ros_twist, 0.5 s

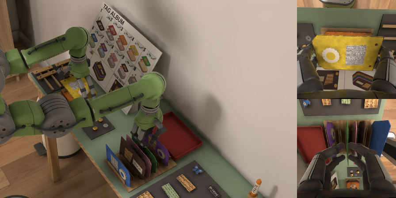R 558 -239 125, 0 0 -100, -100 -7 0, 7, tips 18 -12 146, 18 12 147, -18 12 147, -18 -12 146. L 492 160 61, -2 -2 -100, -7 100 -1, 126, tips 18 82 142, 18 -83 140, -18 -83 140, -18 83 140. Base. Camera -11 -1001 1239, 43 58 -70, 84 -53 8

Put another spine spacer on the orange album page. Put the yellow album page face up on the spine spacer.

right_twist: {linear: {x: 0.000, y: 0.000, z: 0.000}, angular: {x: 0.00, y: 0.00, z: 0.00}}
right_gripper: {position: 0.007}
right_thumb: {thumb_x: 0.000, thumb_y: 0.000, thumb_z: 0.000}
right_index: {index_x: 0.000, index_y: 0.000, index_z: 0.000}
right_middle: {middle_x: 0.000, middle_y: 0.000, middle_z: 0.000}
right_ring: {ring_x: 0.000, ring_y: 0.000, ring_z: 0.000}
left_twist: {linear: {x: -0.001, y: 0.000, z: -0.021}, angular: {x: 0.00, y: 0.00, z: 0.00}}
left_gripper: {position: 0.126}
left_thumb: {thumb_x: 0.000, thumb_y: 0.000, thumb_z: 0.000}
left_index: {index_x: 0.000, index_y: 0.000, index_z: 0.000}
left_middle: {middle_x: 0.000, middle_y: 0.000, middle_z: 0.000}
left_ring: {ring_x: 0.000, ring_y: 0.000, ring_z: 0.000}
cmd_vel: {linear: {x: 0.000, y: 0.000}, angular: {z: 0.000}}
